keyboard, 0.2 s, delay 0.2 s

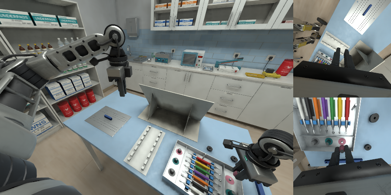R 362 464 157, 0 100 0, 32 0 95, 17. L -103 217 369, 0 100 0, 12 0 99, 14. Base. Camera 538, 0 55 83, 100 0 0

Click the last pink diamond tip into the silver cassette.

R> f18 x7
